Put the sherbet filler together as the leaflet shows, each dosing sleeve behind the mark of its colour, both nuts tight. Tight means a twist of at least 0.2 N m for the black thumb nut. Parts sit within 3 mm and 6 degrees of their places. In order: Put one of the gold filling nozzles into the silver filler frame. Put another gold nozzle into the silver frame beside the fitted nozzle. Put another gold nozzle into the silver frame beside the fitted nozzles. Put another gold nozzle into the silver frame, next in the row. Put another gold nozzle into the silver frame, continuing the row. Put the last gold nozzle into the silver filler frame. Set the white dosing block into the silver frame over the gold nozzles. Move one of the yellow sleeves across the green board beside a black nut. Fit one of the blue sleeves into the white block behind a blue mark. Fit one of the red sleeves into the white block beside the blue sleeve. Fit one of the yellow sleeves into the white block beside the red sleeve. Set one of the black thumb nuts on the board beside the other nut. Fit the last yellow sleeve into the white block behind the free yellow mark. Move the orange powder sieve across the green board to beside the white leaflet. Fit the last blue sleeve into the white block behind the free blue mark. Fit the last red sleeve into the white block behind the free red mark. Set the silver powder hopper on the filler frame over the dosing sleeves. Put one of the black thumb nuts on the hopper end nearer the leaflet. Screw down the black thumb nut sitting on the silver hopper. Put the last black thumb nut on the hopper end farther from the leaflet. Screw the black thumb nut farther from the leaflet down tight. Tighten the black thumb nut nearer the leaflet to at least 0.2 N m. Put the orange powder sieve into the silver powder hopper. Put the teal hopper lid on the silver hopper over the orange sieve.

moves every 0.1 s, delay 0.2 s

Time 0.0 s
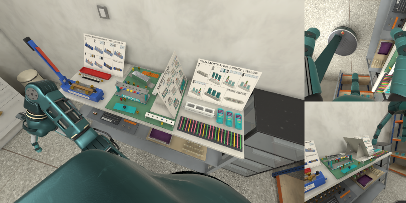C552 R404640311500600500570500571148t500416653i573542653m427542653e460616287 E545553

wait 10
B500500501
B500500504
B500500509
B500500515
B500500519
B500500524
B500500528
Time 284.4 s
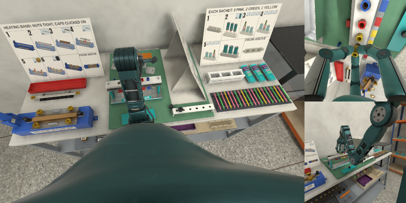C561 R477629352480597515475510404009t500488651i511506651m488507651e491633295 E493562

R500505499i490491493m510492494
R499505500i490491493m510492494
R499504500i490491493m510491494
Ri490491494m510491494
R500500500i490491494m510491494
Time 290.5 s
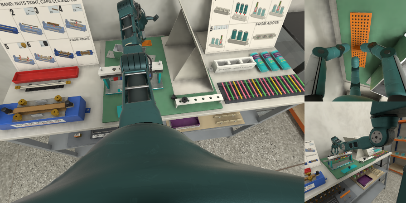C561 R482629424496597524463521410027t500478652i519511653m481511653e488587330 E493562

R497515499500501500500
R499512500
R500508500
hold
hold
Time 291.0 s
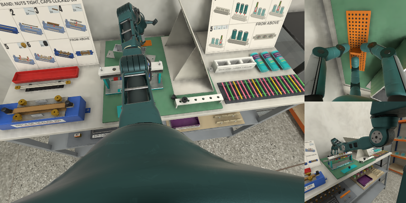C561 R481635423497597524461521410027t500478652i519511653m481511653e488589329 E493562

Rt500503500i497498500m503499500
Rt500505500i495497500m505497500
Rt500505500
Rt500505500i495497500m505497500
Rt500505500i495497500m505497500
Rt500505500i495497500m505497500
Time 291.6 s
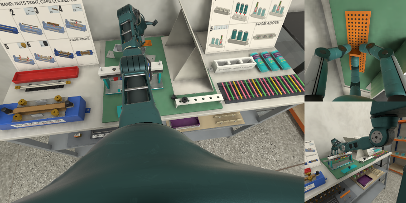C561 R482635424497597524461521410019t500482652i515509653m485509653e488589329 E493562

Rt500505500i494497499m505497500
Rt500505500i494497499m501500499
Rt500499500i494496499
Rt500499500i494496499
Rt500505497i494496496m511494495
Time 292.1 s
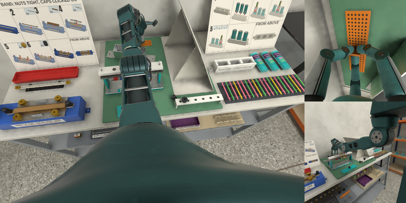C561 R482635424497597524461521410008t500488653i510506654m488507654e488589329 E493562

Rt500511495i488493491m516491492
Rt500514493i484491488m521488489
hold
R500497500
R500492500m519489488e500493500
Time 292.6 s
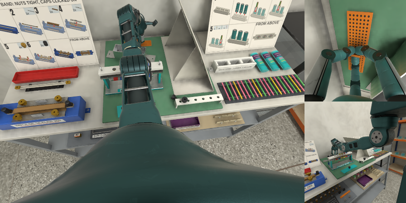C561 R482635424497597524461521410003t500492651i506504652m488507653e488589329 E493562

R500486500t500509496i488493492m517490490e500486500
R500480500t500507497i490494494m515492492e500481500
R500477499e500480500
R500474500i490494493e500478500
R500477500e500478500
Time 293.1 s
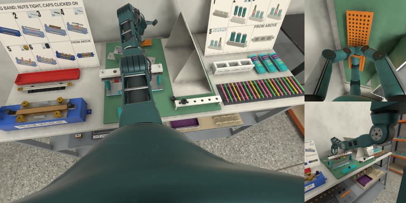C561 R481635424497597524461521410002t500492651i506504652m488507653e488589329 E493562

R501479500e500479500
R501479499e500480500
R500478500e500479500
R500481500e500480500
R500480500e500480500
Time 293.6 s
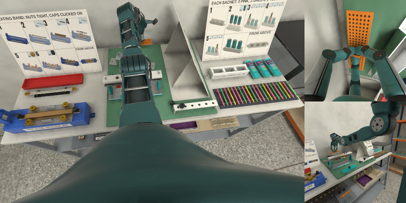C561 R482633423497597524461521410003t500492652i506504652m488507654e488589329 E493562

R500480500e500480500
R500480500e500480500
R500481500e500480500
R500480500e500480500
R500480500e500480500
